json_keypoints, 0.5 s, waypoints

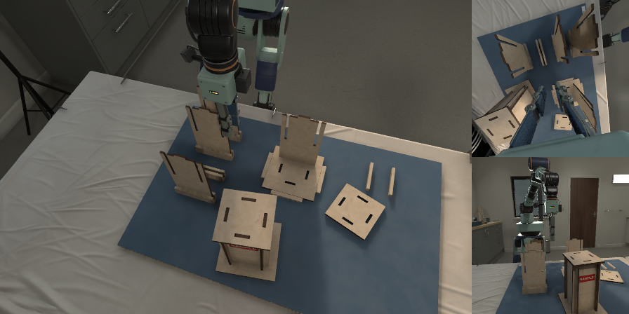R 604 215 271, 0 0 -100, -100 -2 0, 24. Base. Camera 1000 425 838, -47 -25 -85, -35 93 -8
{"arm": {"points": [603.8, 215.0, 390.9, 625.9, 215.7, 271.0, 581.9, 214.7, 270.9]}, "base": [0.0, 0.0, 0.000]}

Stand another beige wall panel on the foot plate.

{"arm": {"points": [697.6, 117.3, 371.9, 720.0, 117.7, 252.0, 676.0, 116.8, 251.8]}, "base": [-0.1, 0.0, 0.000]}
